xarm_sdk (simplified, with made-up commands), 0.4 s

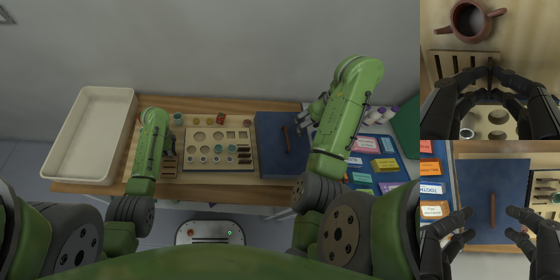R 447 -351 279, 0 0 -100, 0 100 0, 43, tips 18 -30 147, 18 30 147, -18 30 147, -18 -30 147. L 456 186 75, 0 1 -100, 100 -1 0, 3, tips 19 10 147, 18 -10 147, -18 -11 147, -18 9 147. Base. Head 0 62. Camera 97 -1 859, 47 0 -88, 0 -100 0
right.set_servo_cartesian([447.3, -350.7, 279.4, -180.0, -0.1, 180.0])
right.set_gripper_position(293)
right.move_thumb(18.4, -29.9, 146.8)
right.move_index(18.4, 29.5, 146.9)
right.move_middle(-18.4, 29.6, 146.9)
right.move_ring(-18.4, -30.0, 146.7)
left.set_servo_cartesian([456.4, 185.7, 74.9, -179.7, -0.3, 89.4])
left.set_gripper_position(22)
left.move_thumb(18.5, 9.6, 147.0)
left.move_index(18.4, -9.7, 147.1)
left.move_middle(-18.4, -10.9, 146.9)
left.move_ring(-18.4, 9.4, 146.9)
base.move(0.0, 0.0, 0.0)
head.move(0.1, 62.0)

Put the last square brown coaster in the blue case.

right.set_servo_cartesian([447.4, -350.6, 279.3, -180.0, -0.1, 180.0])
right.set_gripper_position(296)
right.move_thumb(18.4, -29.8, 147.0)
right.move_index(18.4, 30.1, 146.5)
right.move_middle(-18.4, 30.1, 146.5)
right.move_ring(-18.4, -29.5, 147.0)
left.set_servo_cartesian([457.2, 182.1, 110.8, -179.7, -0.3, 89.4])
left.set_gripper_position(0)
left.move_thumb(18.5, 5.2, 144.0)
left.move_index(18.4, -1.7, 143.1)
left.move_middle(-18.4, -1.7, 142.9)
left.move_ring(-18.4, 0.2, 142.9)
base.move(0.1, 0.0, 0.0)
